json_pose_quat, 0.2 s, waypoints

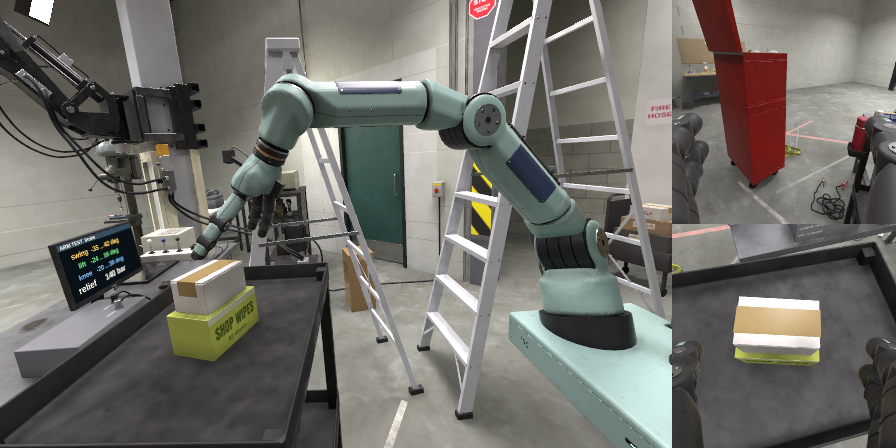R 819 -130 1293, 53 -18 -83, -34 -94 0, 152, tips 0 -92 177, 15 90 178, -15 90 178. L 394 489 1390, 97 21 -7, 22 -97 8, 152, tips 0 92 177, 15 -91 178, -15 -91 178. Camera 612 491 1435, 0 -98 -21, -100 2 -7
{"right": {"position": [0.819, -0.130, 1.293], "rotation": [0.048, 0.942, -0.165, 0.287], "gripper": 0.152, "thumb": [0.000, -0.092, 0.177], "index": [0.015, 0.090, 0.178], "middle": [-0.015, 0.090, 0.178]}, "left": {"position": [0.394, 0.489, 1.390], "rotation": [0.045, -0.723, -0.109, -0.681], "gripper": 0.152, "thumb": [0.000, 0.092, 0.177], "index": [0.015, -0.091, 0.178], "middle": [-0.015, -0.091, 0.178]}}

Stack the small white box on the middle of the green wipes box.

{"right": {"position": [0.749, -0.125, 1.345], "rotation": [0.050, 0.943, -0.165, 0.284]}, "left": {"position": [0.393, 0.489, 1.390]}}
